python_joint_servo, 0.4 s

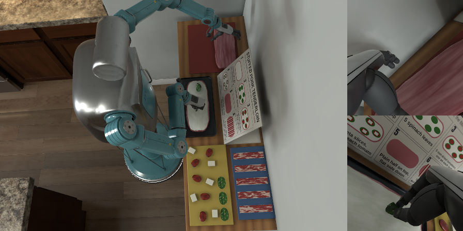R joints 38 10 -81 106 0 -107 95, 356 -7 942, 1 -1 -100, 95 -31 1, 0, tips 14 32 124, 18 46 124, 6 45 63. L joints 78 48 -116 59 93 -17 12, 578 408 931, 0 0 -100, -100 10 0, 96, tips 15 32 111, 21 -125 112, 4 -125 113. Torso joints 452. Base. Camera 288 -636 2367, -4 39 -92, 99 -11 -9
right.servo_j([0.671, 0.171, -1.415, 1.843, -0.001, -1.868, 1.666])
right.gripper.move(0.000)
right.move_thumb(0.014, 0.032, 0.124)
right.move_index(0.018, 0.046, 0.124)
right.move_middle(0.006, 0.045, 0.063)
left.servo_j([1.366, 0.830, -2.031, 1.033, 1.619, -0.299, 0.209])
left.gripper.move(0.096)
left.move_thumb(0.015, 0.032, 0.111)
left.move_index(0.021, -0.125, 0.112)
left.move_middle(0.004, -0.125, 0.113)
torso.move(0.452)
base.move(0.000, 0.000, 0.000)

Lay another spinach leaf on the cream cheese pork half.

right.servo_j([0.700, -0.015, -1.508, 1.644, 0.011, -1.708, 1.571])
right.move_thumb(0.016, 0.044, 0.121)
right.move_index(0.019, 0.037, 0.120)
left.servo_j([1.367, 0.831, -2.032, 1.035, 1.617, -0.299, 0.211])
left.move_thumb(0.014, 0.032, 0.110)
